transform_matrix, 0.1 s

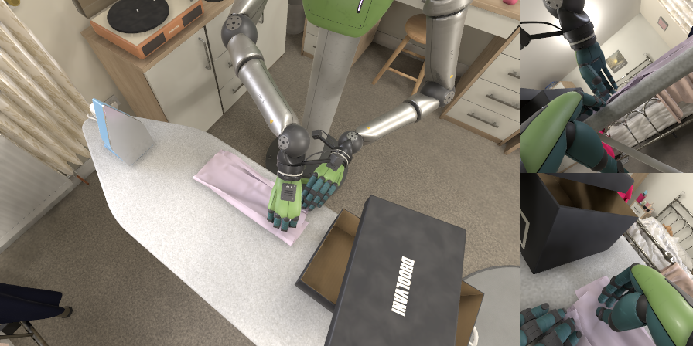R 678 158 895, 9 4 -100, 92 37 10, 5, tips 15 37 124, 21 56 125, 4 57 125, -13 57 122, -27 59 110. L 578 169 843, 77 -8 -63, -63 5 -78, 96, tips 15 12 123, 21 -106 124, 4 -108 125, -13 -107 122, -28 -104 102. Camera 900 217 1588, -39 -25 -89, -51 86 -2
right matrix: -0.371 0.924 0.087 0.678 0.928 0.369 0.039 0.158 0.004 0.095 -0.995 0.895; gripper: 0.005; thumb: 0.015 0.037 0.124; index: 0.021 0.056 0.125; middle: 0.004 0.057 0.125; ring: -0.013 0.057 0.122; little: -0.027 0.059 0.110
left matrix: -0.097 -0.626 0.774 0.578 -0.995 0.051 -0.083 0.169 0.013 -0.778 -0.628 0.843; gripper: 0.096; thumb: 0.015 0.012 0.123; index: 0.021 -0.106 0.124; middle: 0.004 -0.108 0.125; ring: -0.013 -0.107 0.122; little: -0.028 -0.104 0.102

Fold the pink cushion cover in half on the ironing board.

right matrix: -0.371 0.925 0.087 0.678 0.929 0.369 0.038 0.157 0.003 0.095 -0.995 0.892; gripper: 0.006; thumb: 0.015 0.036 0.124; index: 0.021 0.057 0.125; ring: -0.013 0.058 0.122
left matrix: -0.097 -0.629 0.771 0.578 -0.995 0.051 -0.083 0.169 0.013 -0.776 -0.631 0.842; middle: 0.004 -0.106 0.125; ring: -0.013 -0.106 0.122; little: -0.028 -0.104 0.103
